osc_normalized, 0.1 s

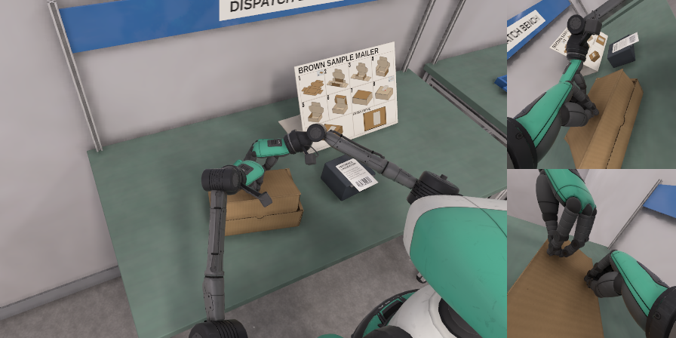R 618 -51 988, 6 38 -92, 57 75 34, 0, tips 14 47 122, 21 52 126, 4 50 125, -12 51 122, -28 53 109. L 541 -1 1025, 7 -16 -98, -44 88 -18, 0, tips 12 -51 121, 20 -46 124, 3 -53 126, -13 -51 122, -28 -53 109. Base. Camera 31 397 1834, 53 -41 -74, -55 -84 7

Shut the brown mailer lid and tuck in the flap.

[0.000, 0.000, 0.000, 0.000, 0.000, 0.000, 1.00, 0.000, 0.000, 0.000, 0.000, 0.000, 0.000, 0.000, 0.000, 0.000, 0.000, 0.000, 0.000, 0.000, 0.000, 0.000, -0.002, 0.001, -0.015, 0.000, 0.000, 0.000, 1.00, 0.000, 0.000, 0.000, 0.000, 0.000, 0.000, 0.000, 0.000, 0.000, 0.000, 0.000, 0.000, 0.000, 0.000, 0.000, 0.000, 0.000, 0.000]
